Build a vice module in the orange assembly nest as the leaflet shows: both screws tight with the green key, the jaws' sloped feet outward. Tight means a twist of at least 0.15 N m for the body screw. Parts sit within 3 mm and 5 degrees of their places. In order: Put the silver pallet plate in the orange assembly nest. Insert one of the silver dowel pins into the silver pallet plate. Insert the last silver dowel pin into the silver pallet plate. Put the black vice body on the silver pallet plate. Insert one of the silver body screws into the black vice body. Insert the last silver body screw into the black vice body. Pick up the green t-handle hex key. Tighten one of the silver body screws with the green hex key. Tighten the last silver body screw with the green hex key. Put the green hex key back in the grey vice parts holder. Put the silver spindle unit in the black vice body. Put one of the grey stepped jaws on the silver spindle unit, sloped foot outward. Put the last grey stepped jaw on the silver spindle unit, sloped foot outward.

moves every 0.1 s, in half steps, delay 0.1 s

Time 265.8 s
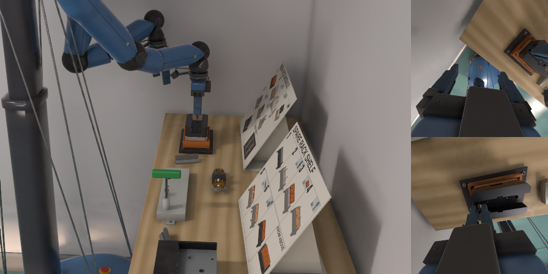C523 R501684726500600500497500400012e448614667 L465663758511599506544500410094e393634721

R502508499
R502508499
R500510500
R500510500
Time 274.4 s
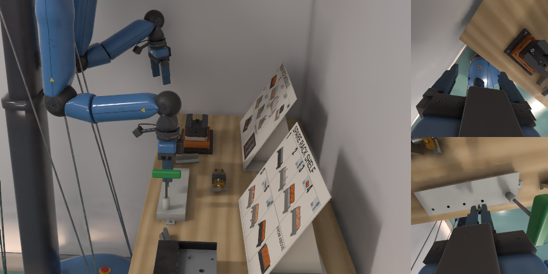C523 R481688609500600499498499400012e403637623 L465663758511599506544500410094e393634721

R521474600
R522478604
R522480604
R522480604503502500500
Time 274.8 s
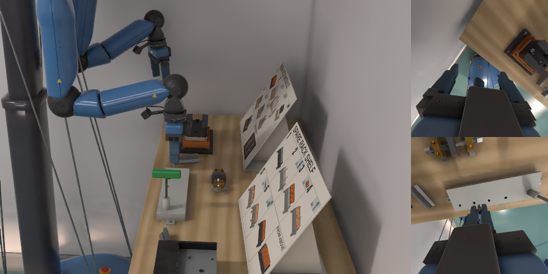C523 R485683628500600499498499400012e406637622 L465663758511599506544500410094e393634721

R521480603
R522480604
R524478605
R523478603
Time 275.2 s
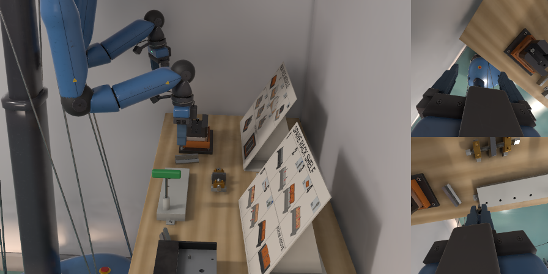C523 R490678653500600499498499400012e419636627 L465663758511599506544500410094e393634721

R522480604
R522480604
R522480604
R521482603
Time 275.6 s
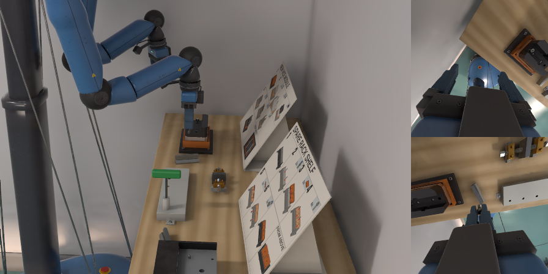C523 R495674673500600499498499400012e428634634 L465663758511599506544500410094e393634721

R521496600
R520512591
R515532570
R509546545
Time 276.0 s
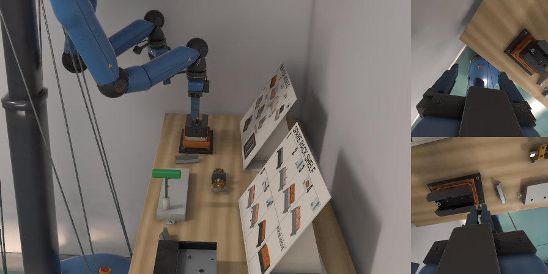C523 R499674695500600499498499400012e438628646 L465663758511599506544500410094e393634721

R505544521
R502534506
R502520499
R500508497
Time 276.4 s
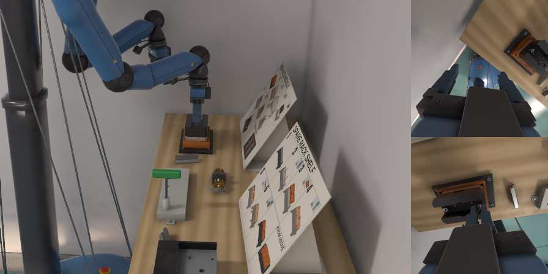C523 R501683701500600500498500400012e440626650 L465663758511599506544500410094e393634721

hold
R500500500
hold
hold
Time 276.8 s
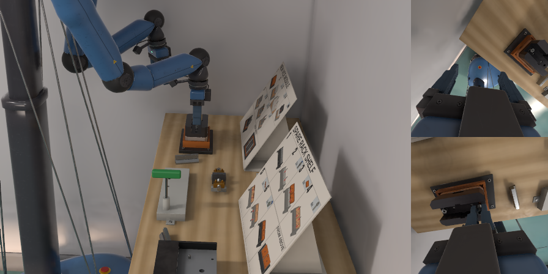C523 R501684701500600500498500400012e440626650 L465663758511599506544500410094e393634721

hold
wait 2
R500502500
R498506501
R497508500
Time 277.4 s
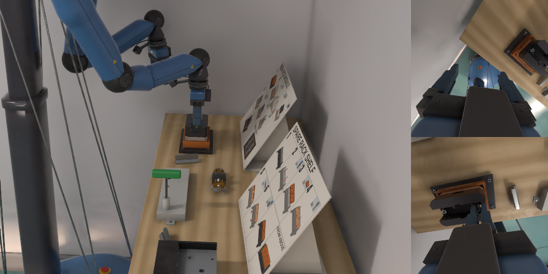C523 R501684701500600500498500400012e440626650 L465663758511599506544500410094e393634721

R499510498
R499510498
R500510500
R500510500
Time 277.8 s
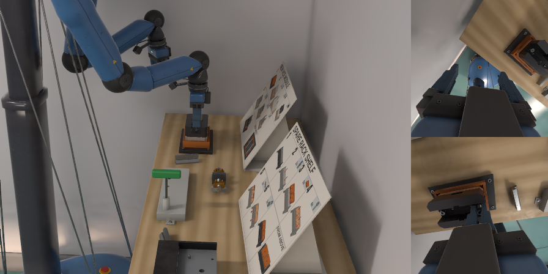C523 R500686701500600500498500400012e439626650 L465663758511599506544500410094e393634721

R500508500
R500510500
R500510500
R500508500
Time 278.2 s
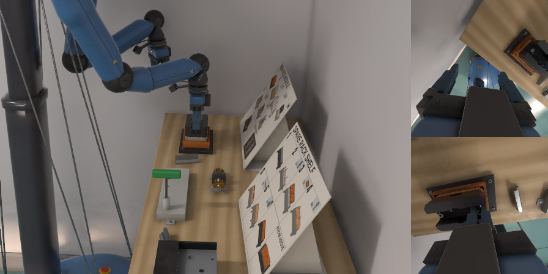C523 R501689701500600500498500400012e440626650 L465663758511599506544500410094e393634721

R500508500
R499510498
R499510498
R498510501
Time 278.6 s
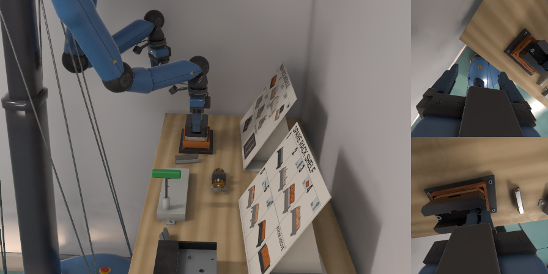C523 R500691701500600500498500400012e440626650 L465663758511599506544500410094e393634721

hold
R500502500
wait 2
R500502500500500500515
hold
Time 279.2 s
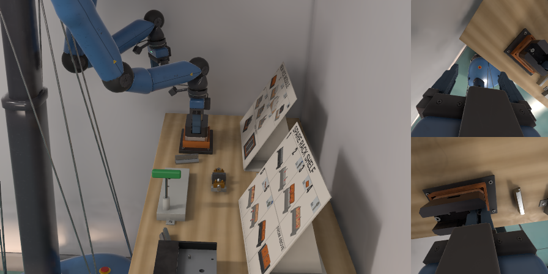C523 R501692701500600500498500400012e440626650 L465663758511599506544500410094e393634721

hold
hold
hold
hold
hold
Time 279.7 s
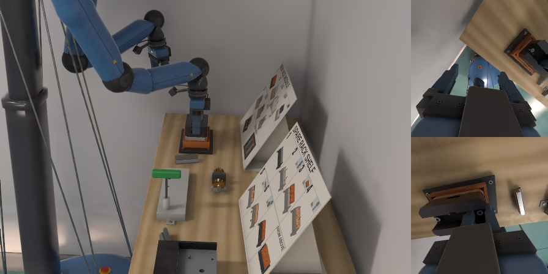C523 R501692701500600500498500400027e440626650 L465663758511599506544500410094e393634721

hold
R500484500
R500470500
R500462500502500499500
R500462500503500498500
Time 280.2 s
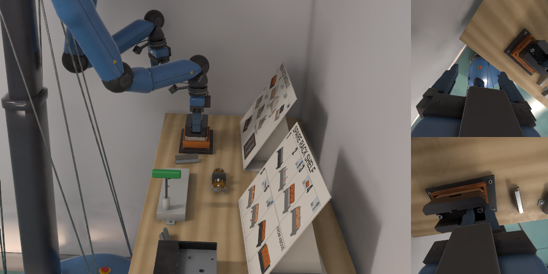C523 R501689701500600500498500400027e439626650 L465663758511599506544500410094e393634721

R499462496504500495500
R499464484505500494533
R495466455503500493500
R489472425
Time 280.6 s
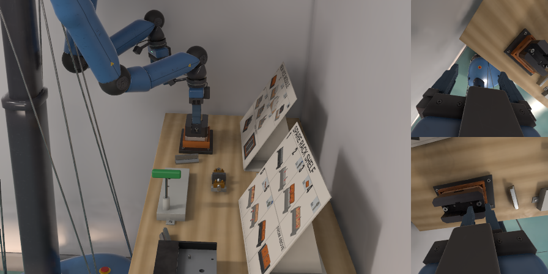C523 R501680700504600503498503400027e437628647 L465663758511599506544500410094e393634721

R484478407500500497500
R482482398499500498500
R483486395496500498500
R484488397
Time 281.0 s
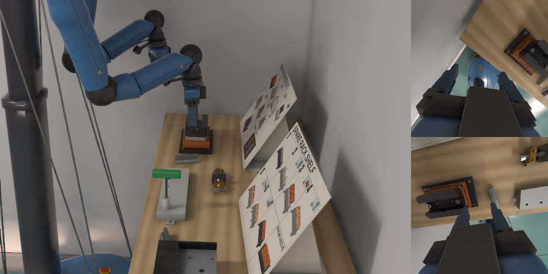C523 R497674678507600503498504400060e426634633 L465663758511599506544500410094e393634721

R484488397494500499500
R484486397
R483486395
R484486394496500498500
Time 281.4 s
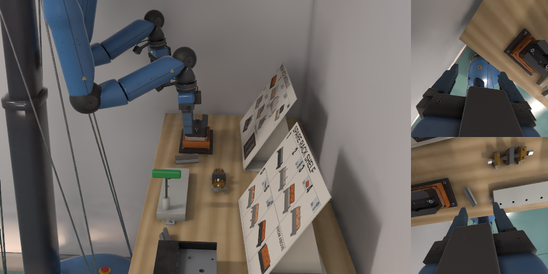C523 R494672658508600501498502400060e419636627 L465663758511599506544500410094e393634721

R484486394
R483486395494502499500
R483486395494502499500
R483486395494500499500
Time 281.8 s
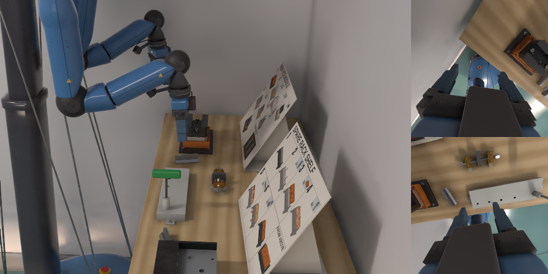C523 R489668632509600499497500400060e409637622 L465663758511599506544500410094e393634721

R485486395
R484488394496500498500
R484488394494500499500
R483490395
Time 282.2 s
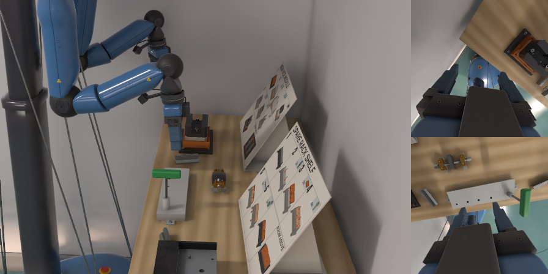C523 R486666612510599498498498400060e406637622 L465663758511599506544500410094e393634721

R482500398497500502500
R484514407499500506500
R488530430502500510500
R492542457504500512500
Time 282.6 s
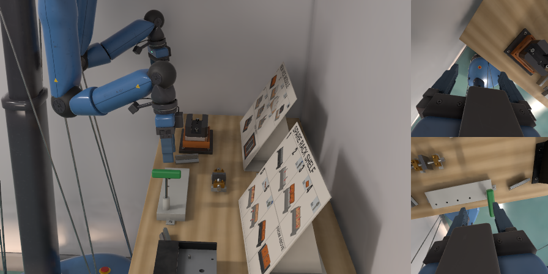C523 R482666589508600498498498400060e410637621 L465663758511599506544500410094e393634721

R495538479502500510500
R497528492501500509500
R499514498
R500506500
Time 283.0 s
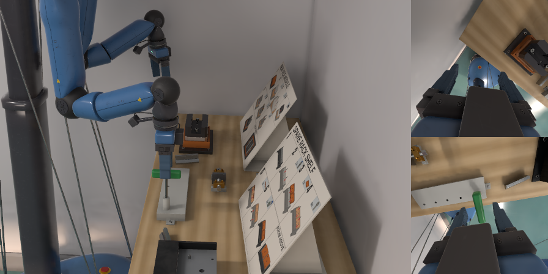C523 R481673585500600500498500400060e412637620 L466663758511599506544500410094e393634721

hold
hold
hold
hold
hold
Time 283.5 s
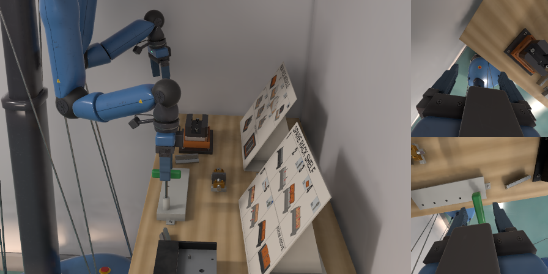C523 R481674585500600500498500400060e412637620 L465663758511599506544500410094e393634721

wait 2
R501510502
R501522502501500502500
R500530500
R500532500
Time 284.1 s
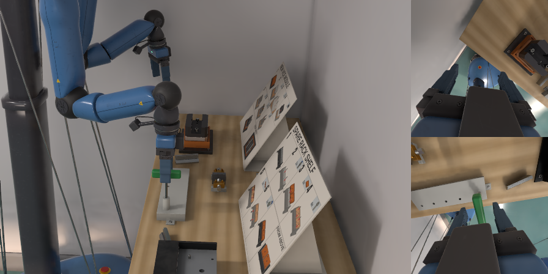C523 R481678585499600500498500400060e411637620 L465663758511599506544500410094e393634721

R500528500
R500518500
R500510500
hold
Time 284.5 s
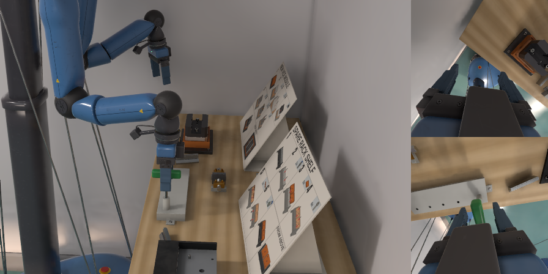C523 R481683585499600500498500400060e411637620 L465663758511599506544500410094e393634721

hold
R498500501500500500460
R498500501500500500460
R500500500500500500460
hold
